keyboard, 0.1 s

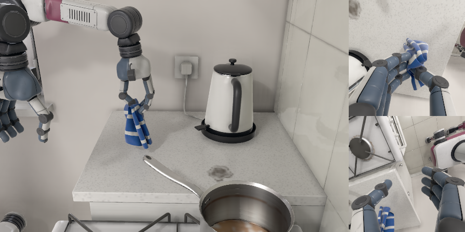R -320 333 641, 0 100 0, -96 1 29, 60, tips 0 -40 145, 23 38 147, 0 38 147, -23 38 147. L -93 364 868, 14 99 -1, -99 14 3, 2, tips 0 14 145, 23 -2 145, 0 -6 148, -23 2 146. Camera 1416, 0 41 91, 100 0 0

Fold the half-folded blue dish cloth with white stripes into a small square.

L> x2
